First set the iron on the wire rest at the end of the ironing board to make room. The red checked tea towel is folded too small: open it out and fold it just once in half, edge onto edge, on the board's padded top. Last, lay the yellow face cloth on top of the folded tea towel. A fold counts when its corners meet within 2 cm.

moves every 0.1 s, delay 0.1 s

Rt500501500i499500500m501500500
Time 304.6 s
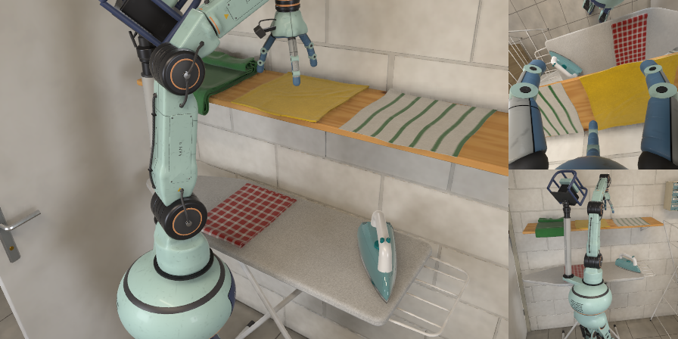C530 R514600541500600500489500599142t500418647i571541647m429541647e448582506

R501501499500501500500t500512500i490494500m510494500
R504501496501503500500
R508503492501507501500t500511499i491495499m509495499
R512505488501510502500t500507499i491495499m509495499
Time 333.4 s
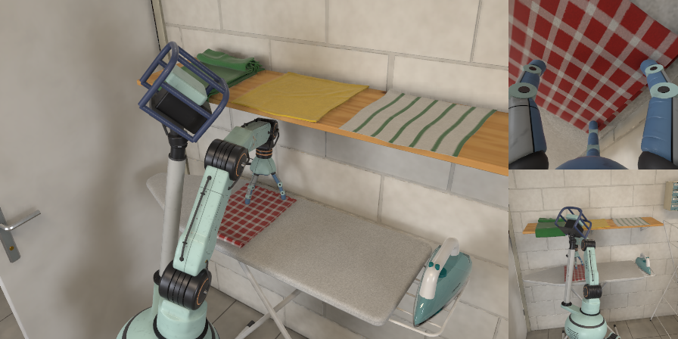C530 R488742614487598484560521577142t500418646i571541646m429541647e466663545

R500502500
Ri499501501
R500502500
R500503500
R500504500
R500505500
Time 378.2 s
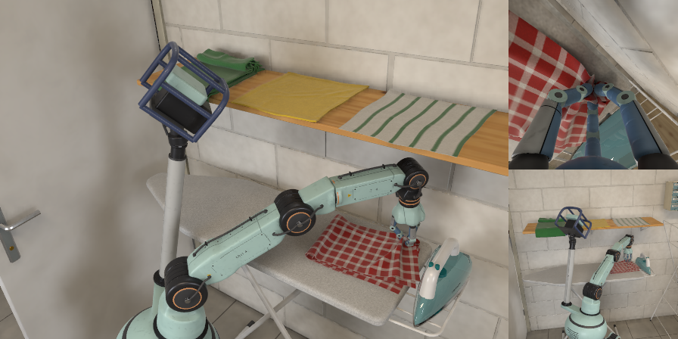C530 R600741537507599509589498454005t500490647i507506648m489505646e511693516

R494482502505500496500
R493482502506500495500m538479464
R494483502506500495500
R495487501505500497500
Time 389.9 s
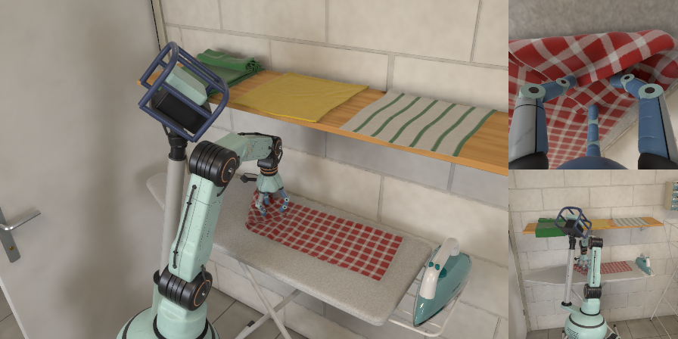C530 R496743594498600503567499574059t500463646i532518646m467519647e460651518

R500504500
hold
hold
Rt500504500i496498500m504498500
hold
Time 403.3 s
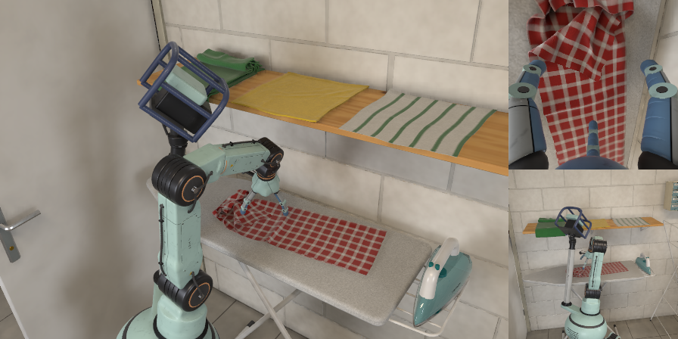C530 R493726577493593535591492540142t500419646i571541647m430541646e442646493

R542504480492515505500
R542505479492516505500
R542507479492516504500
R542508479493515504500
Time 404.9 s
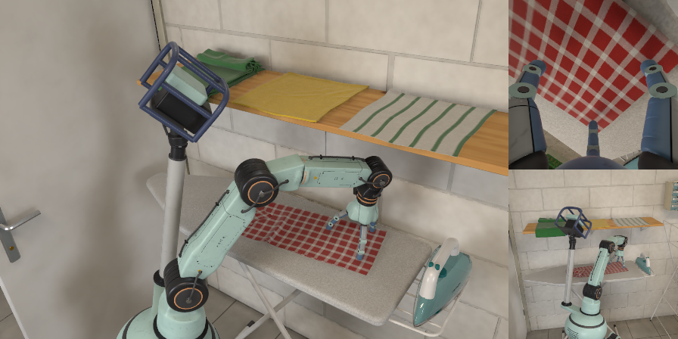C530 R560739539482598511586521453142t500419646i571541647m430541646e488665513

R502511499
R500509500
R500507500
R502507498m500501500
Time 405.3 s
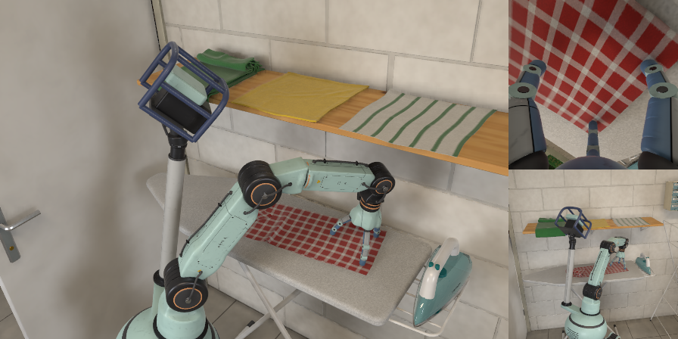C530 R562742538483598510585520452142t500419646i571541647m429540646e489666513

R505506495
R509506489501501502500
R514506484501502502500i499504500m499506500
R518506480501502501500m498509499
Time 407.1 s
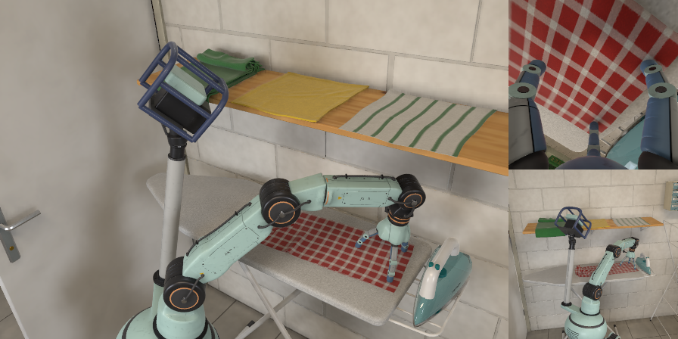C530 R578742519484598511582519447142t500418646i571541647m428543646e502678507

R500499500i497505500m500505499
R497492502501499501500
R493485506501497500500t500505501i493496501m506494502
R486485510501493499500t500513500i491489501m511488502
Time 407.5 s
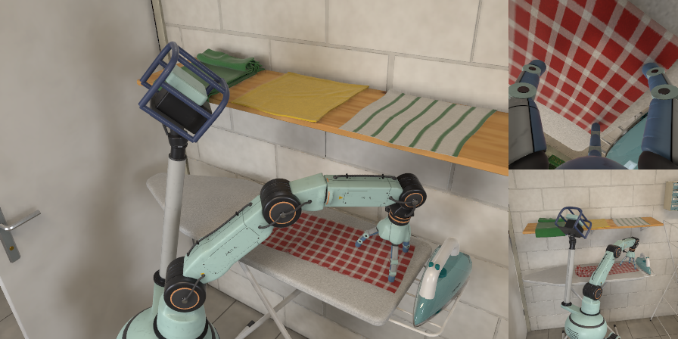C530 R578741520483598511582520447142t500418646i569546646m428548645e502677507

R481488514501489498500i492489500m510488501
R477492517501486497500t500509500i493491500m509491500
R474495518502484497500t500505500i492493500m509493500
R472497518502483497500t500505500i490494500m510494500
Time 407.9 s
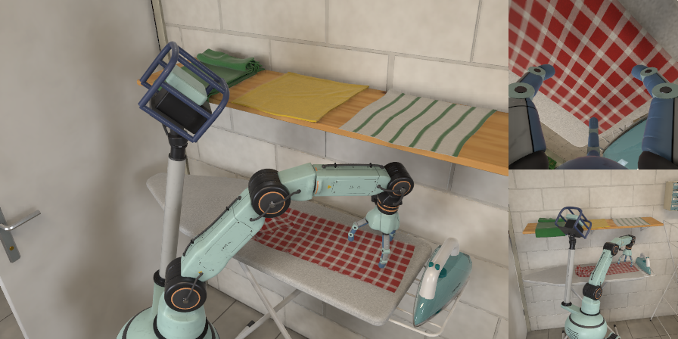C530 R570736526485598510590518461122t500431647i559535647m440535647e493669509

R472497519502483497500t500505500i490494500m510494500
R472497519502483497500t500506500i490495500m510494500
R471497519502482497500t500507500i490494500m510494500
R471497520501482497500t500508500i490494500m510494500
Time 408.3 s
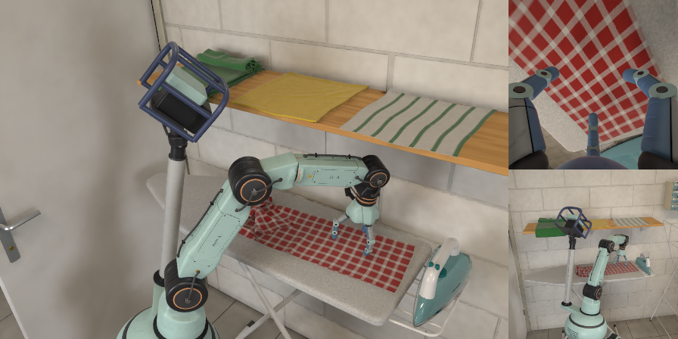C530 R558734534488599509598514486101t500437647i548528647m451528647e482660510

R469498521501482497500t500509500i490494500m510494500
R467498522501483497500t500509500i491495500m510494500
R466498523500483497500t500509500i495497500m504498500
R465498524499482497500t500509500i496498500m504498500
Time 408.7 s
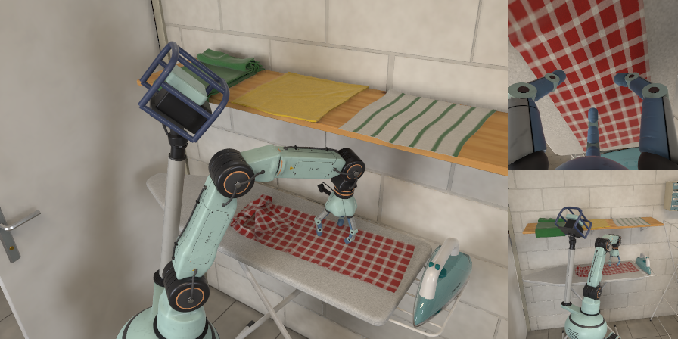C530 R544734544491599507599508513076t500448647i537521647m463521647e470654510

R465499524499482497500t500512500
R466499523500483497500t500507499i488493497m512493497
R465499523500483498500t500504500i499500500m502499500
R465499523499483498500t500509498i490494497m511494497
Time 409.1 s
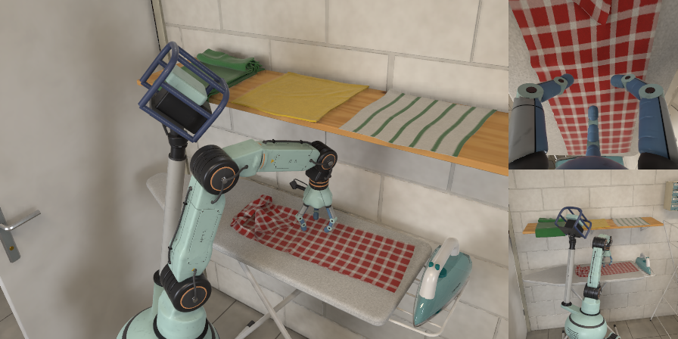C530 R529733555495600503592503540060t500460647i532518647m468519646e460650508

R465499523499483497500t500502500i505503501m496503501
R469498521500484498500m496502501
R472499519500486498500t500497501
R479500514500489499500
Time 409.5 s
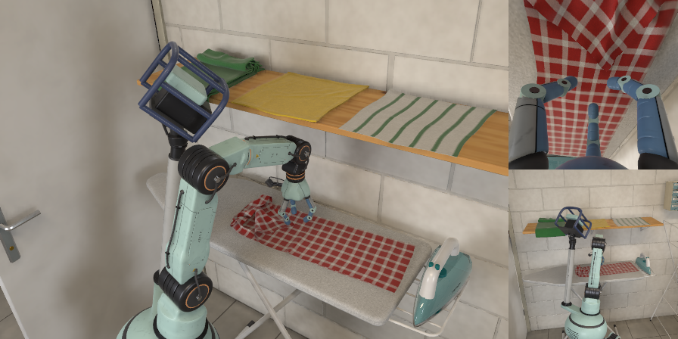C530 R514733565499600501579500562054t500464646i530517646m470517646e455648506

R488499508500493500500
R494500504500497500500
hold
hold
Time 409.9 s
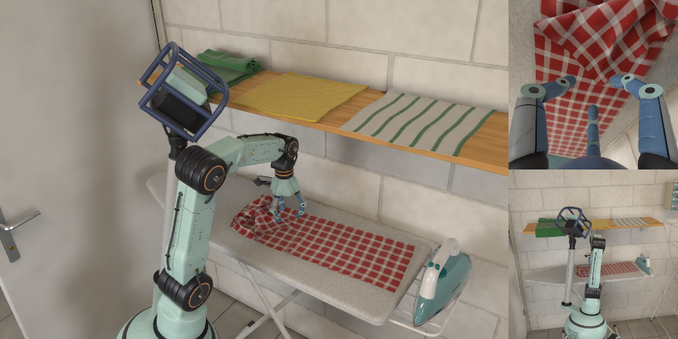C530 R508732569500600500571500571059t500462647i532519647m468519647e453648505

hold
R500503502500501500500
R500507505500502499500
R499513508499503498500
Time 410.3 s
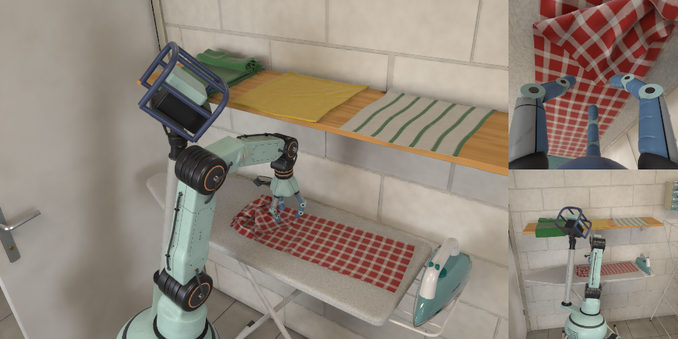C530 R508733569500600500571499570059t500462647i532519647m468519647e454648505

R498517510499503497500
R499517509500503498500
R499515505500502499500
R500513502500501499500
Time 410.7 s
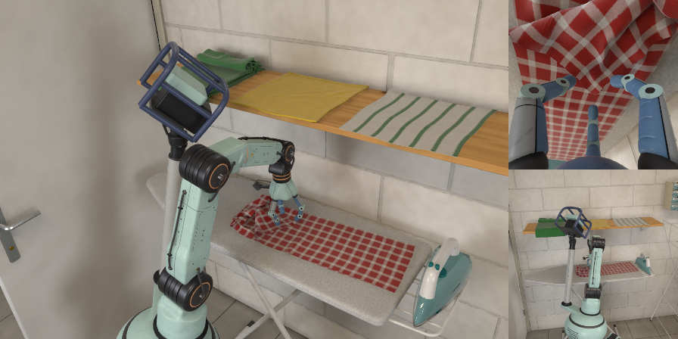C530 R508739573503600499574498567059t500462647i532519647m467519647e456648508

R500510501
R500507500
R500505500
R500504500
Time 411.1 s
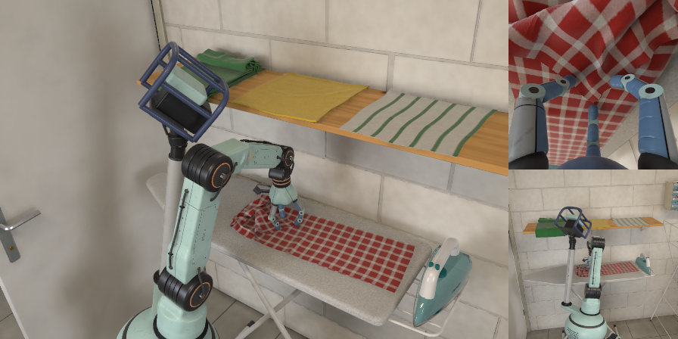C530 R508744574504600499575498566059t500462647i533519646m467519647e457649510

Rt500505500i496497500m504498500
hold
Rm504498500
Rt500499500i496497500m504498500
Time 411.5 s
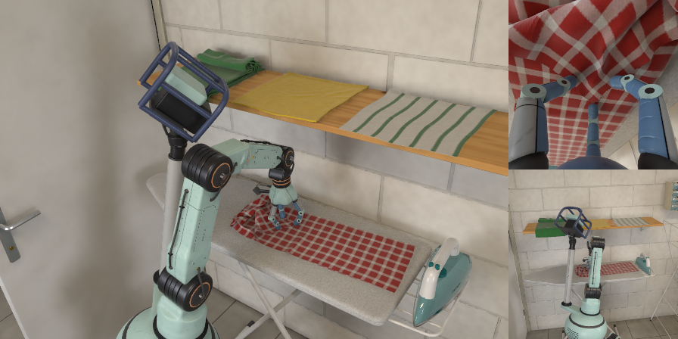C530 R507744574504600499575498566055t500464647i531518646m470517647e457649510

Rt500499500m504498500
Ri496497500m504498500
Rm504497500
Rm504497500
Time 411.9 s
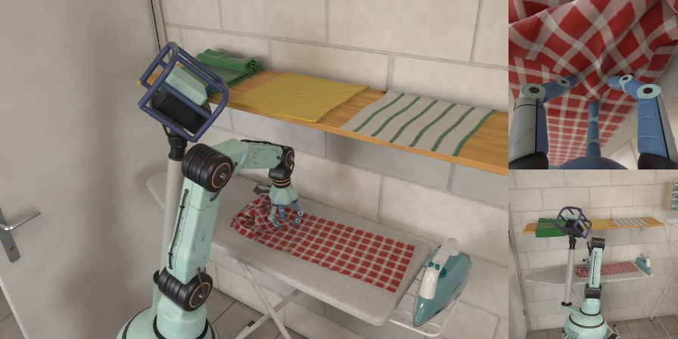C530 R508744574504600499575498566051t500463646i529517646m475515647e457649510

R500504500i496498500m504497500
Rm504498500
Ri496498500m505498500
Rm505498500
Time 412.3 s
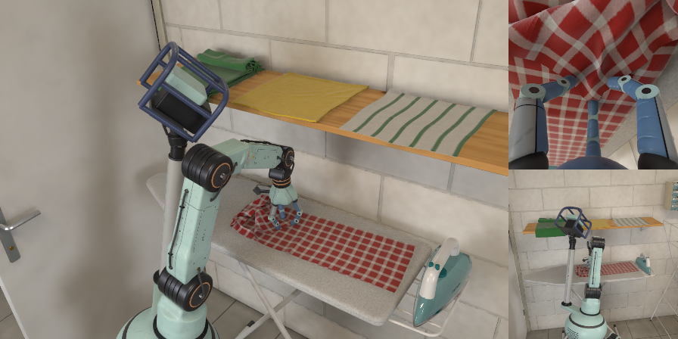C530 R508744574504600499575498566047t500463646i528516646m479512647e457649510

Ri496497500m505498500
Rm505497500
Ri500499500m505497500
Rm505497500
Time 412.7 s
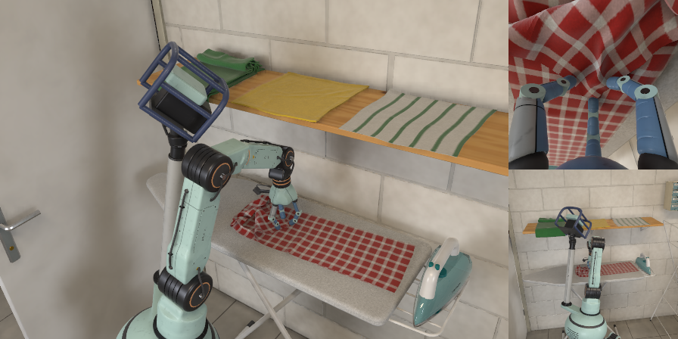C530 R508744574504600499575497566042t500463646i527516647m484509647e457649510

Rm505497500
Rm505497500
Ri500500501m505497500
Rm505497499
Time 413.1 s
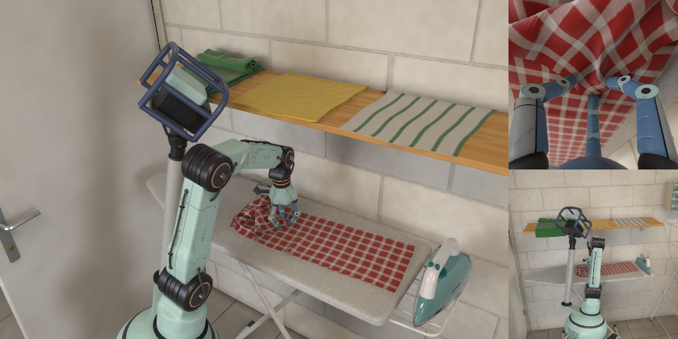C530 R508744574504600499575498566039t500463646i528516646m489506647e457649510

Rm505497499
Rm505497500
Rm504498500
Rm504498500
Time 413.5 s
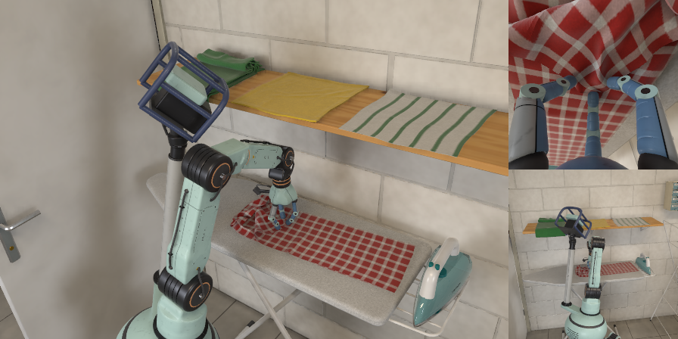C530 R508744574504600499575497566035t500463646i528516647m494503647e457649510

Rm505497500
Rt500506498i492495497m508495495
Rt500520494i476486489m522487482
Rt500532487i463478476m531482466
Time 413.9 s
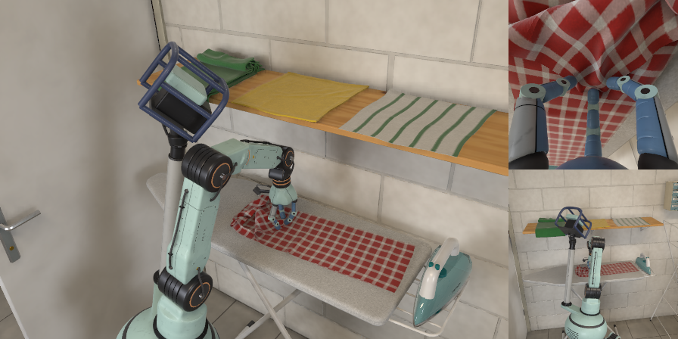C530 R507744574504600499575498566028t500465646i525515646m501500645e457649510

Rt500531486i465480475m528484467
Rt500520490i477487483m518491482
Rt500514494i488490493m502499504
Rt500508498i498496504m495503514
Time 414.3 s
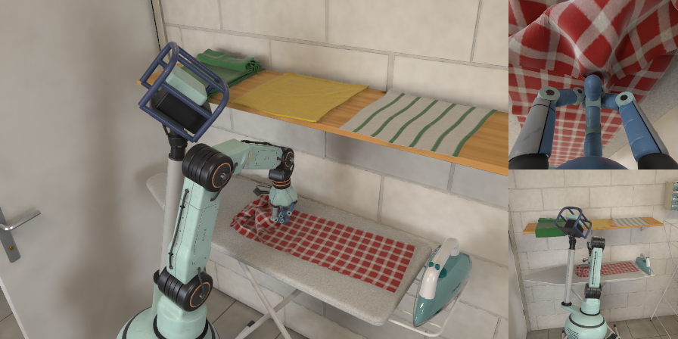C530 R508745574504600499575498566019t500496635i489496624m531482614e457649510

Rt500510496i497496503m495503510
Rt500512495i494494499m498502503
Rt500514493i492492494m501501498
Rt500515492i490490492
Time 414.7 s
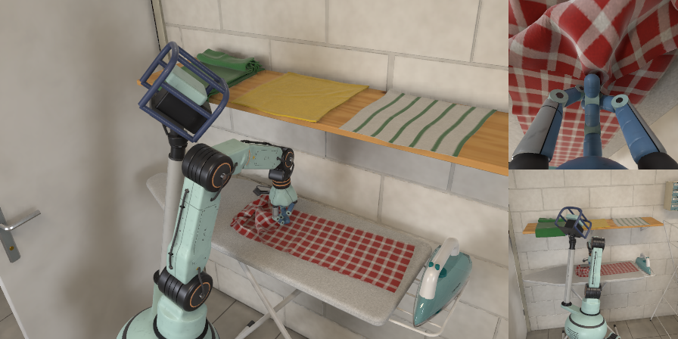C530 R508745574504600499575497566016t500499638i486497630m527482622e457649510

Rt500515491i490489491m501502500
Ri493490493m499503503
Rt500513492i493489493
Ri494489492
Rt500512491i494489490
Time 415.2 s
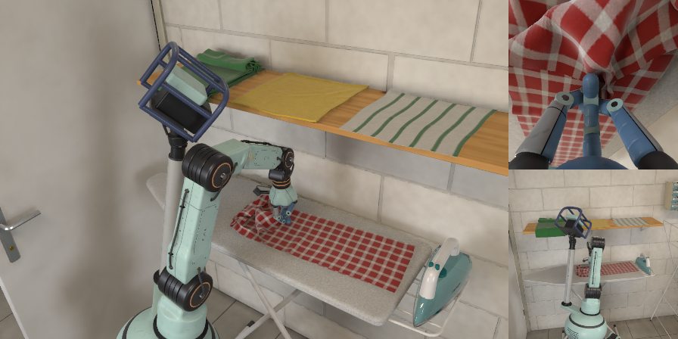C530 R508745574504600499575497566025t500505638i479496629m528481620e457649510

Rt500512490i494488489
hold
Ri494488490
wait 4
R500499500
Rm499504504
hold
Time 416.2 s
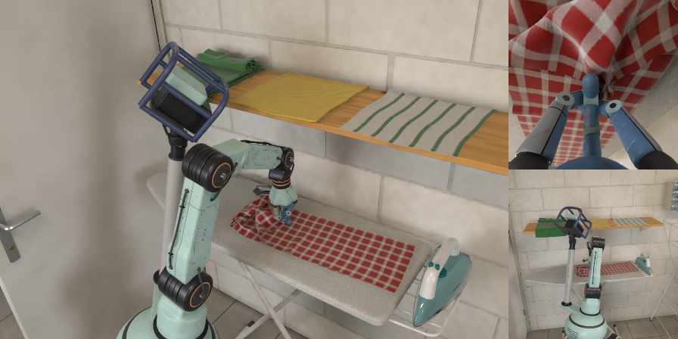C530 R508745574504600499575497566027t500506638i478496629m528480619e457649510

Rt500511491
Rm499504503
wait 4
Rm499504504
hold
hold
hold
Rm499504503
Rt500511490
hold
Rm498504504
hold
Rt500511491
hold
hold
hold
R500499500
R500497500
R500493500
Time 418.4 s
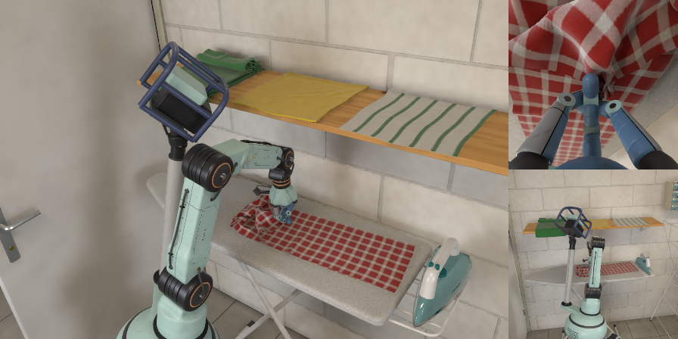C530 R508744574504600499575497566027t500507637i478496629m528480619e457649510

R499490500
R499488501500500501500
R498486501500500502500
R498485502501500503500
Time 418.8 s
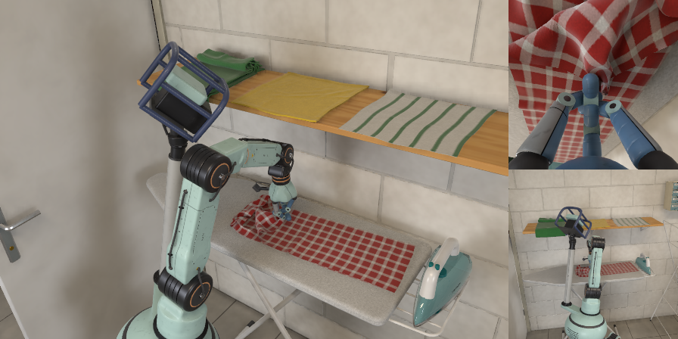C530 R507740574504600499575498566027t500507638i477496629m529480619e456649509

R498486501m498504505
R499491501500499501500
R499495501500499501500t500511490
R499498501500500501500t500483509i526506518m468522528
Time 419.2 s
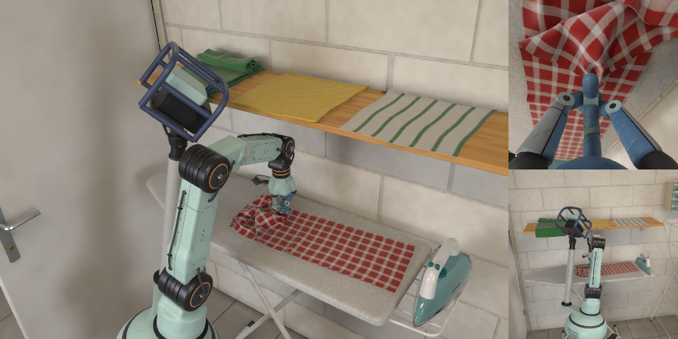C530 R507735574501600500574499567027t500507638i477496629m529480619e455648508

R500499500
hold
hold
hold
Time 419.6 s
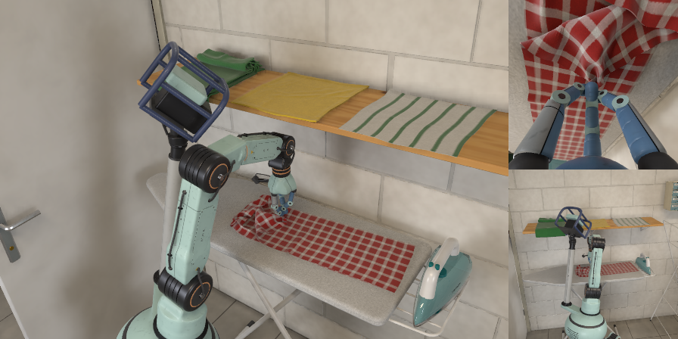C530 R506734575500600500574500567003t500491647i498505645m512492636e456648508

Rt500504498i497494497m490506507
Rt500501498i501496499m487507508
Rt500505497i496493497m491504506
Rt500504498i496494497m491505506
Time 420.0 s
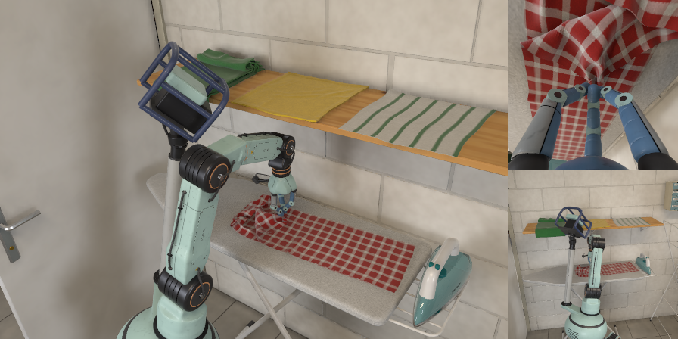C530 R506734575500600500574500567004t500489647i503507647m509495638e456648508

R500500500500498500500t500498499i504498499m483509508
R499500500500496500500t500485500i518506500m470517509
R498500500500492500500t500480500i527511500m465519509
R498500501500488500500t500479500i524510499m468519506
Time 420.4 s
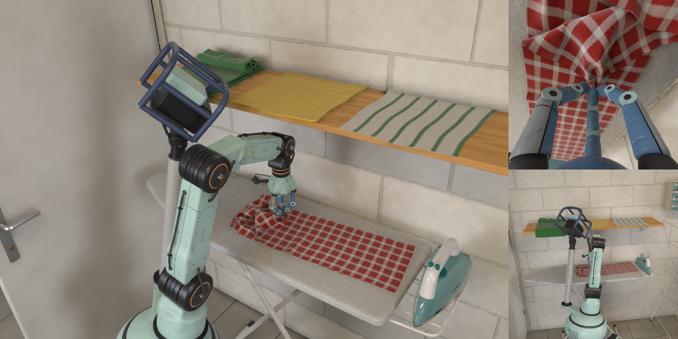C530 R506734575500600500571500570011t500481647i511510647m494503644e455648508

R498501501500486500500i516507499m481511501
R497501501500484500500
R497500500500483500500i503500500
R497500500500484500500
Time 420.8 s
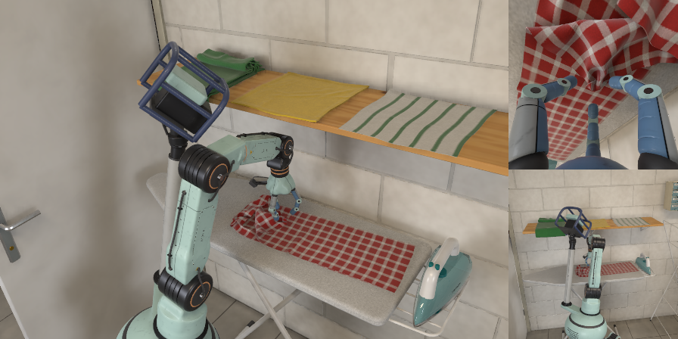C530 R505734575500600500554500584055t500464647i531518646m470517647e455648508

R498501501500486500500
R498501501500487500500
R498501500500490500500
R499500500500495500500
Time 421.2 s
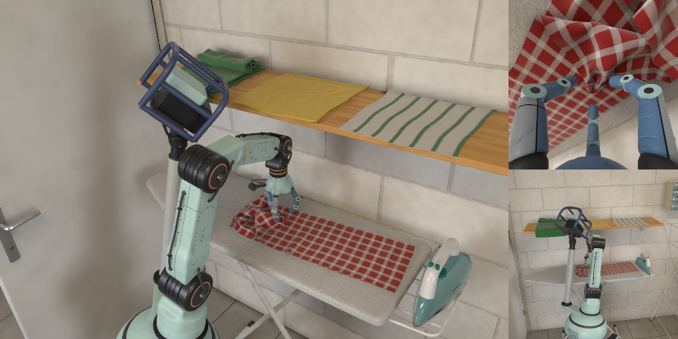C530 R504735575500600500534500594056t500464647i531518647m469518647e455648507

R500500500500498500500
R500500500
hold
hold
R498503502500503500500
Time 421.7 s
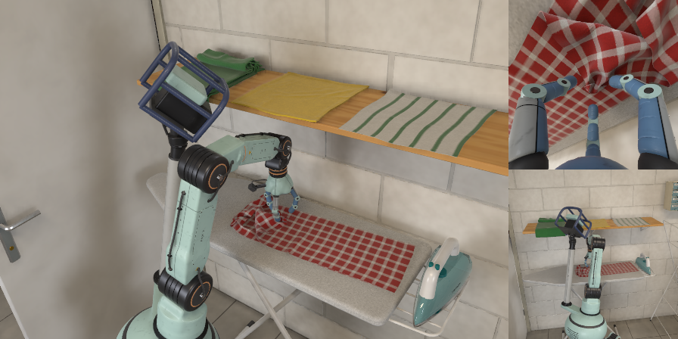C530 R504735575500600500531499595056t500464647i531518647m469518647e455648507

R497508503500506500500
R496512504500508500500
R495515504500509500500
R496515503500506501500
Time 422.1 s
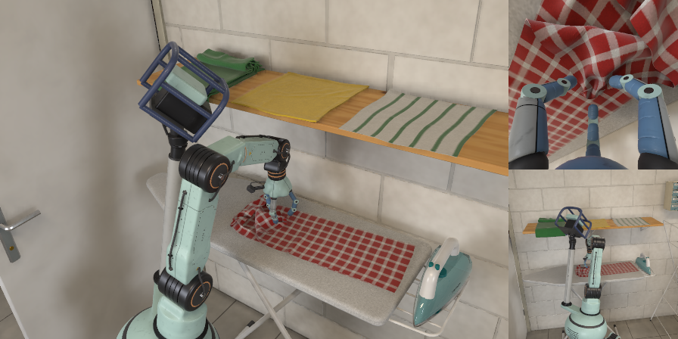C530 R502739577500600500540500591056t500464647i531518647m469518647e455648508

R499512501500503500500
R500508500500501500500
R500505500
R500503500
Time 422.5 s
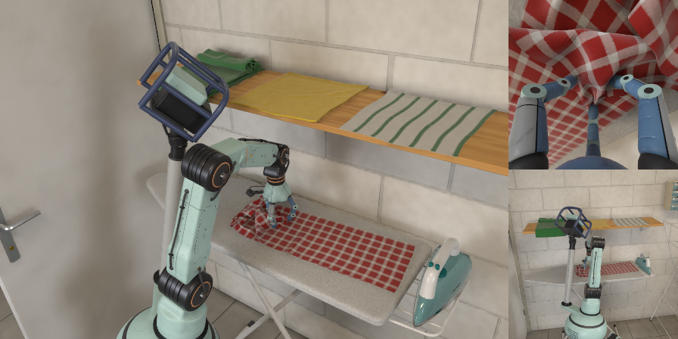C530 R502743577500600500544500590056t500464647i531518647m469518647e457649510

hold
hold
Rt500506500i496498500m505498500
hold
Ri496498500m504498500
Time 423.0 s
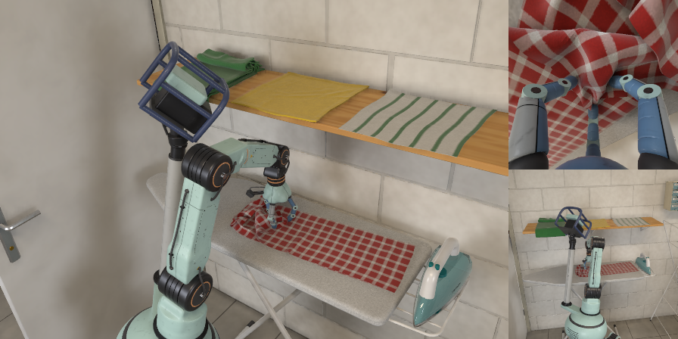C530 R502744577500600500544500590052t500466647i530517647m470517647e457649510

Rt500506500i496497500m504497500
Rt500506500i496497500m504497500
Rt500506500i496497500m504497500
Rt500506500i495498500m505497500
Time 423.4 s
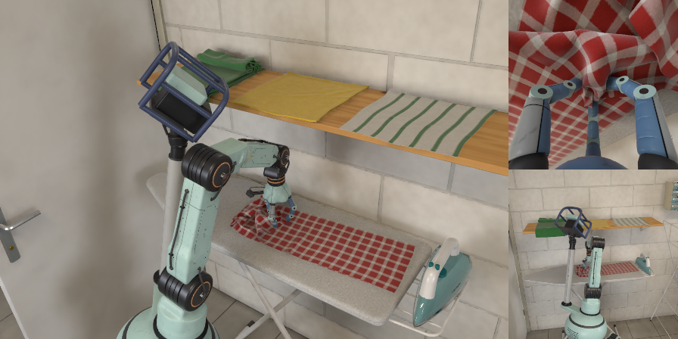C530 R502744577500600500544500590041t500473647i525514647m475514647e457649510

Rt500506500i495498500m505498500
Rt500506500i495498500m505498500
Rt500506500i495497500m505497500
Rt500506500i495497500m505497500
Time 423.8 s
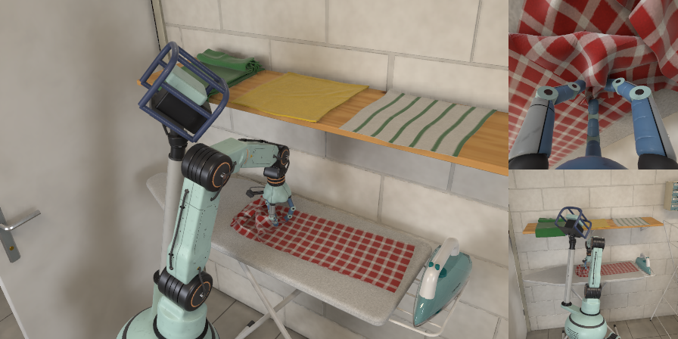C530 R502744577500600500544500590029t500480647i521512647m480512647e457649510

Rt500506500i495497500m505497500
Rt500507499i495497499m505497499
Rt500507499i495497500m505497500
Rt500508499i495497500m505497500
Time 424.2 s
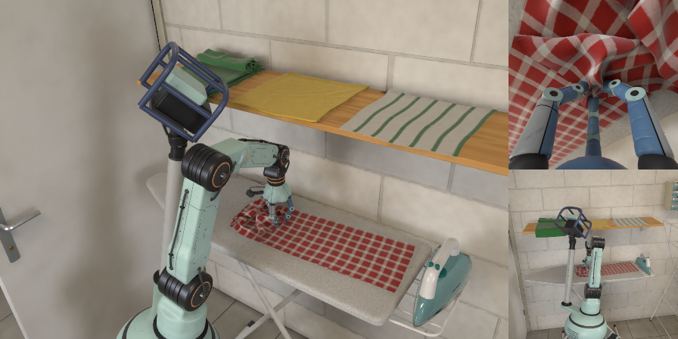C530 R502744577500600500544500590019t500485648i516510647m485509647e457649510

Rt500502499i495497500m505496500
Ri495496499m506495498
Ri494496499m502497498
Ri495496499
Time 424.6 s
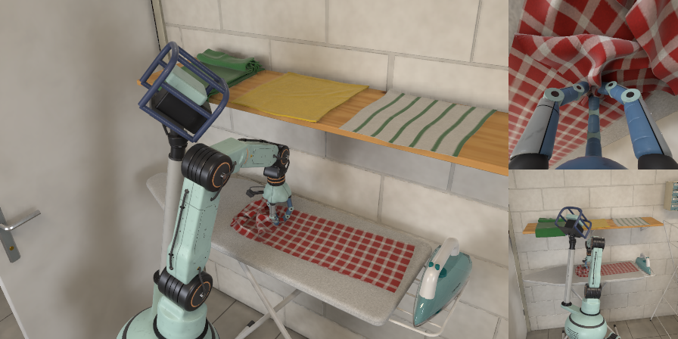C530 R502743577500600500544500590014t500485648i512508647m487509648e457649510

Ri494496499
Ri497497499m503498499
Rt500515492i483489488m518489489
Rt500527484i470481474m532481476
Rt500533476i463478461m539478463
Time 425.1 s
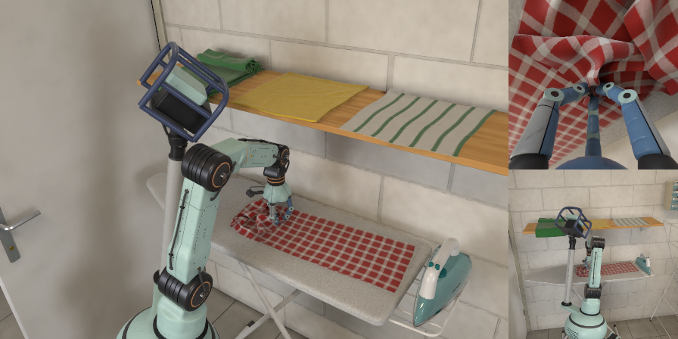C530 R502743577500600500544500590008t500488646i508506647m488507647e457649510

Rt500531478i464478463
Rm537479465
Rt500529479
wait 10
R500500500
R499498500
R498495500501500500500
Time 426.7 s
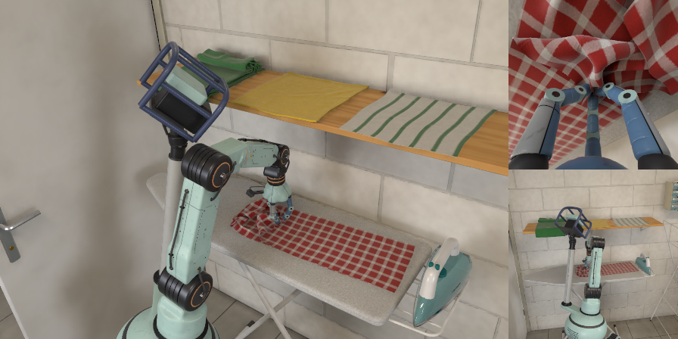C530 R502743577500600500544500590005t500490645i507505646m489505646e457649510

R497490500502500501500
R495485500505501502500
R494482501507502502500
R492483500508502502500
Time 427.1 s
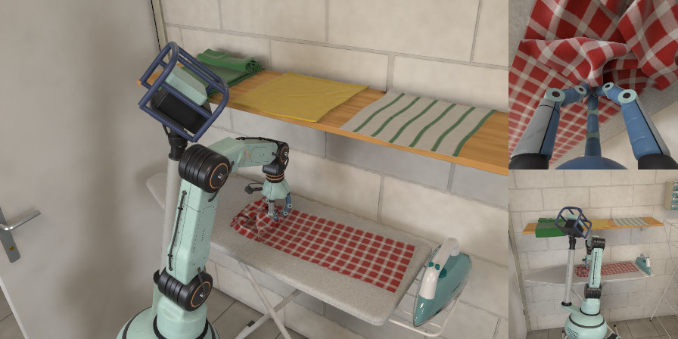C530 R500739578499600504545497589005t500490645i507505646m490505646e455648507

R492485501508501502500
R495488501506501501500
R497493500504501501500
R498497500
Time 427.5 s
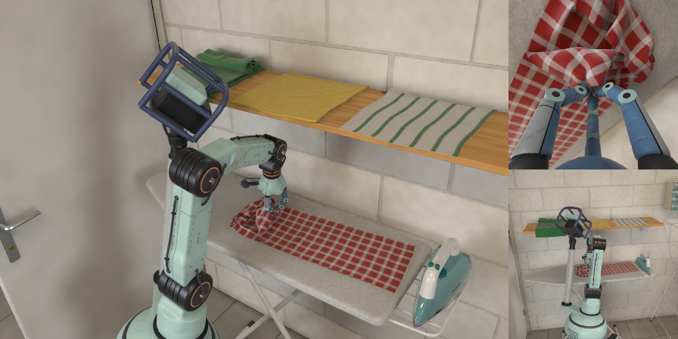C530 R497732578497599515547488587005t500490645i507505646m490505646e450647501

hold
hold
hold
R501502500
R502505500
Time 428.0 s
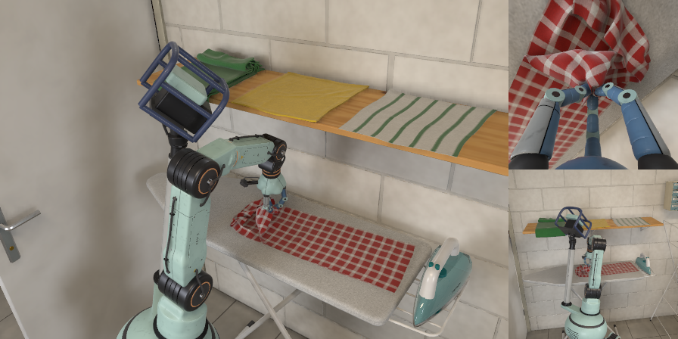C530 R497731578497598517548487587005t500490645i507505646m490505646e450647500

R504510499
R506514499
R506516499
R506515499
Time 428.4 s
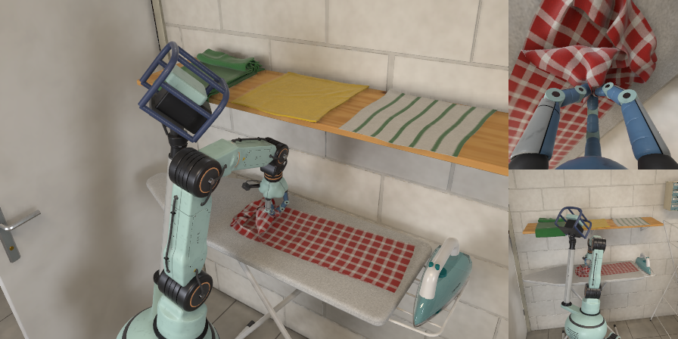C530 R498735578496598517548487587005t500490645i507505646m490505646e451647502

R505511499
R503507500i465480465m536480466
R501503500t500519487i475485478m526486479
Rt500498498i498499495m504499495
